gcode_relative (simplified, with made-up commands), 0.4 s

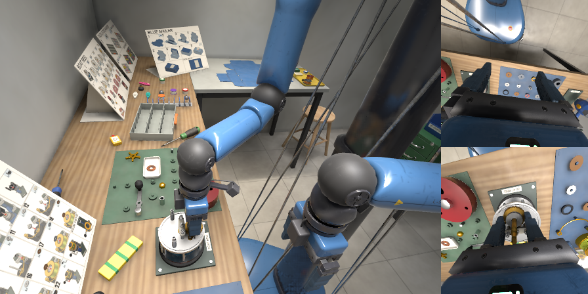R 351 33 108, 0 0 -100, -1 100 0, 42. L 159 202 192, 0 0 -100, 0 100 0, 94. Base. Camera 407 399 645, -22 -76 -61, -97 21 9

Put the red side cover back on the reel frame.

T1 G91 G1 X0.2 Y0.1 Z47.6
